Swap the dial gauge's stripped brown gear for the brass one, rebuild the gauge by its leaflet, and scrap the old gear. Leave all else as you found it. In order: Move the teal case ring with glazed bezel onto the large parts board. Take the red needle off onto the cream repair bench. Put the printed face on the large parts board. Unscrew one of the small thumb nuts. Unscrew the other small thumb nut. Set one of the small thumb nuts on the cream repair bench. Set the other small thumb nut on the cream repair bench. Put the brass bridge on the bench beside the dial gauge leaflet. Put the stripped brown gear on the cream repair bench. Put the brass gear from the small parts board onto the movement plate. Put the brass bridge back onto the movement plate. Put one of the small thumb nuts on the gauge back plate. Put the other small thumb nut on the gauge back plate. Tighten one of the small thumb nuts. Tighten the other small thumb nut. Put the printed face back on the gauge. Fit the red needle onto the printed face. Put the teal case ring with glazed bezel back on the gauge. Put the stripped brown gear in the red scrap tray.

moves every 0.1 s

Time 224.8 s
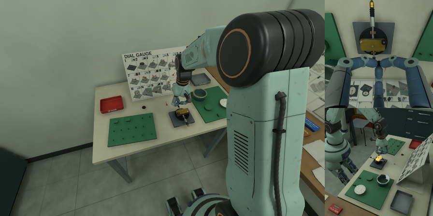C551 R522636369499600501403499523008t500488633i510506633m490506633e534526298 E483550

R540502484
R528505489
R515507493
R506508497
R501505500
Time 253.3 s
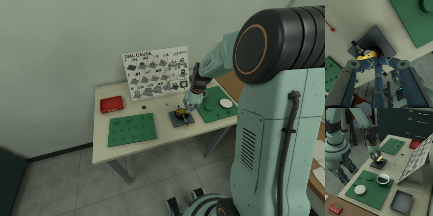C551 R533643364491600500569506428003t500490645i508505645m492504645e540525298 E483550

R500497500505441500500t500492502m493505502
R500498500505441500500t500496500
R500499500505442500500t500499500m498501500
R500500500505441500500
R500500500505441500500
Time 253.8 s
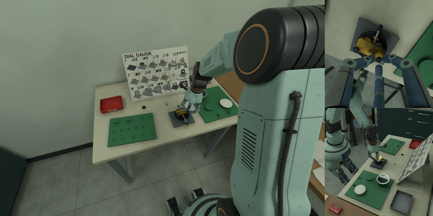C551 R533643364491600500595508531018t500483647i515509646m485509646e540525297 E483550

R500500500505441500500
R500500500505440500500
R500500500505441500500
R500500500505441500500
R500500500505441500500
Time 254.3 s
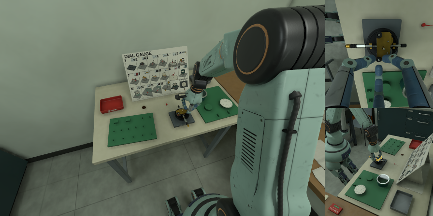C551 R533643364491600500513501599018t500483647i515509646m485508646e540525297 E483550

R500500500505442500500
R500500500506441500500
R500500500505441500500
R500501500505441499500
R500502500505441500500
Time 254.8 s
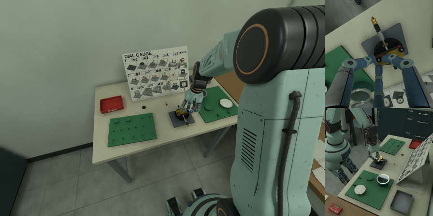C551 R533643364491600500417493555018t500483647i515509646m485508646e540525297 E483550

R500502500505442500500
R500503500506441500500
R500503500505442500500
R500502500505442499500t500505500i496498500m504498500
R500501500506441500500
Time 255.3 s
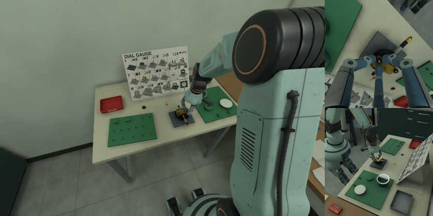C551 R533644364491600500414493450016t500484647i514508647m486508646e540525298 E483550

R500500500505445500500t500505500i496497500m504498500
R500500500503466500500t500503500i496497500m504497500
R500500500501488500500t500501500i499499500m501500500
Rt500504498i495497497m505498497
Rt500506497i493496496m507497496
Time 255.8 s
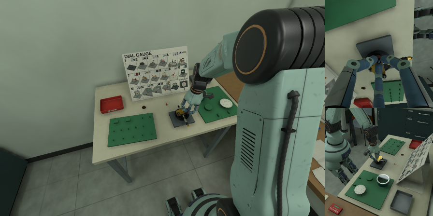C551 R533644364491600500451496413009t500488647i511507647m489506647e540525298 E483550

R500501500500505500500t500505497i494496496
R500501500498525500500t500503498i497497498m503499498
R500501500496547500500m503499498
R500501500495557500500i496497498m504498498
R500500500494560500500t500503498i495498497m504497498
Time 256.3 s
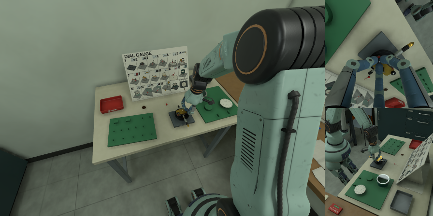C551 R533644364491600501411493455006t500490646i510505646m491507645e540525298 E483550

R499500500494559500500t500503499i494499497
R499501500495559500500m502496499
R500501501495559500500
R500502501495558501500
R500502501495560501500i497500499
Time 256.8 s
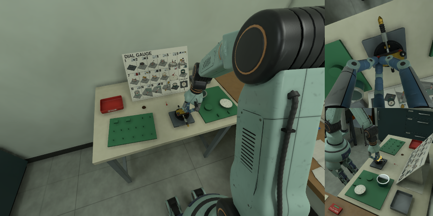C551 R533644365491600500420493560003t500491645i508504645m492505645e540525298 E483550

R500502500495559500500
R500502500494559500500
R500502500494560500500
R501502500495559500500
R501502500495560500500
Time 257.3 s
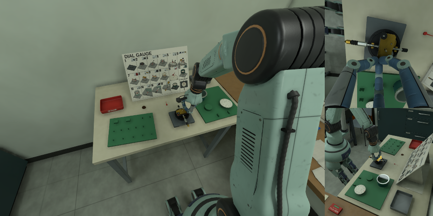C551 R533644365491600500518501598003t500491645i508504645m492505645e540525298 E483550

R500502500495560500500t500502499i496501499m501497499
R500502500495560500500i496499499m503498499
R500502500495560500500
R500502500495559501500m503499498
R500502499495559501500
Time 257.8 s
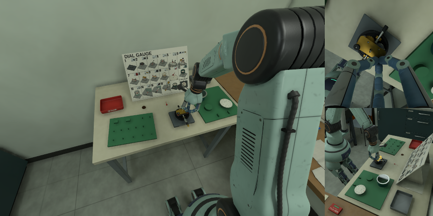C551 R533643365491600501596508526002t500491645i508503645m492505645e540525298 E483550

R500502499495559500500
R500502500494560500500
R499502500494559500500
R499502500495559500500
R499502499496551500500i497500499
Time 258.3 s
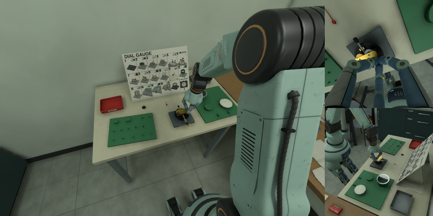C551 R533644365491600501565506424002t500491645i508503645m492506645e540525298 E483550

R500501499499509500500t500499500i500501500m501499499
R500500500502466500500t500495501i504504501m497501501
R500499500504446500500t500492502i507505502m494503502
R500498500505441500500i507505502
R500497500506440500500
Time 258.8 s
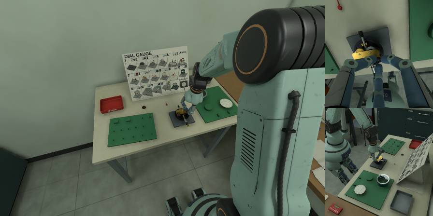C551 R533643364492600500593508465014t500484647i513507646m487507646e540525297 E483550

R500498500505441500500
R500499500505440500500m499501500
R500500501505440500500
R500500500505441500500
R500500500505442500500
